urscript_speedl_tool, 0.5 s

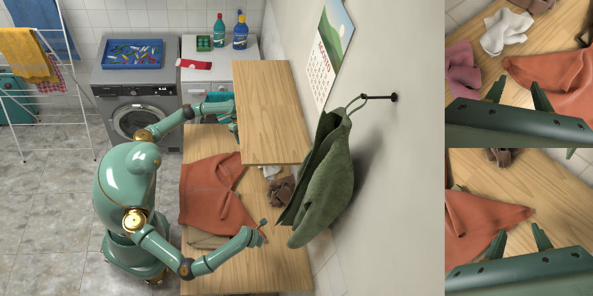R 198 1476 610, 25 89 38, 85 -1 -53, 52. L 165 1481 1188, 29 89 -35, -78 1 -62, 52. Base. Camera 2450, 3 80 60, 100 -3 0

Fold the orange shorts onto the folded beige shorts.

speedl(in_tool([-0.034, -0.188, -0.072, 0.00, -0.27, 0.00]), a=5) # right
rq_move(100) # right
speedl(in_tool([-0.041, 0.175, -0.058, 0.00, -0.27, -0.01]), a=5) # left
rq_move(99) # left
set_base([0.000, 0.000, 0.000])
